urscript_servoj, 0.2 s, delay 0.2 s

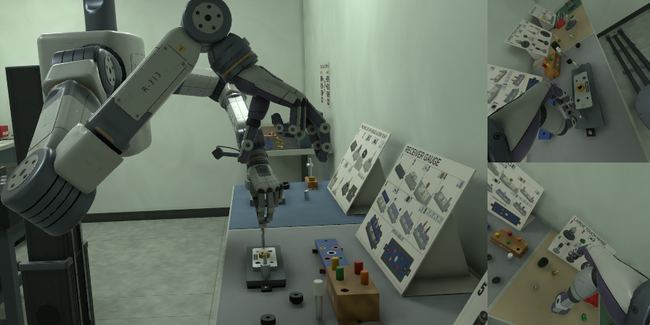R joints 6 59 29 123 65 -99 15, 432 -442 355, 0 0 -100, 100 0 0, 96, tips 15 -12 123, 23 106 124, 6 106 125, -10 40 66, -21 39 59. L joints 81 51 -118 121 57 -26 13, 401 104 106, 1 -1 -100, -34 94 -1, 13, tips 15 -31 124, 24 -59 125, 6 -59 125, -10 -43 56, -22 -42 51. Torso joints 841. Base. Camera 394 -1227 475, -3 99 -16, 100 2 -5
servoj([0.1014, 1.0382, 0.5065, 2.1428, 1.1353, -1.7265, 0.2652]) # right
rq_move(0) # right
set_thumb([0.015, -0.012, 0.123]) # right
set_index([0.023, 0.106, 0.124]) # right
set_middle([0.006, 0.106, 0.125]) # right
set_ring([-0.010, 0.040, 0.066]) # right
set_little([-0.021, 0.039, 0.059]) # right
servoj([1.4223, 0.8980, -2.0612, 2.1050, 0.9891, -0.4622, 0.2254]) # left
rq_move(219) # left
set_thumb([0.015, -0.031, 0.124]) # left
set_index([0.024, -0.059, 0.125]) # left
set_middle([0.006, -0.059, 0.125]) # left
set_ring([-0.010, -0.043, 0.056]) # left
set_little([-0.022, -0.042, 0.051]) # left
set_torso([0.841])
set_base([0.000, 0.000, 0.0000])

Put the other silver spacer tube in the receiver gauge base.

set_middle([0.005, 0.106, 0.125]) # right
set_little([-0.021, 0.039, 0.060]) # right
servoj([1.4038, 0.8930, -2.0587, 2.0922, 0.9735, -0.4557, 0.2291]) # left
rq_move(255) # left
set_thumb([0.017, -0.048, 0.119]) # left
set_index([0.022, -0.051, 0.123]) # left
set_middle([0.006, -0.050, 0.121]) # left
set_ring([-0.010, -0.043, 0.055]) # left
set_base([0.000, 0.000, -0.0001])
